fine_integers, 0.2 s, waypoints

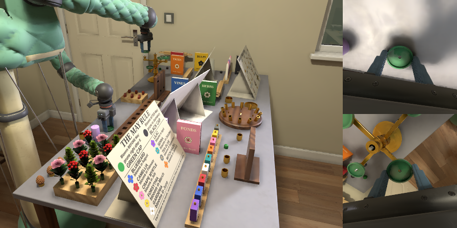R 894 201 235, 0 0 -100, -100 0 0, 52. L 265 -255 15, 0 0 -100, 86 50 0, 54. Base. Camera -334 -1380 750, 61 64 -47, 73 -69 0
89390,20120,23540,-22237,22167,39,5229,26531,-25544,1529,-15673,-27222,3,5416,0,0,0

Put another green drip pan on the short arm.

89418,21585,22055,-22233,22169,-23,4427,26531,-25451,1558,-15683,-27230,7,4498,4,-10,-3
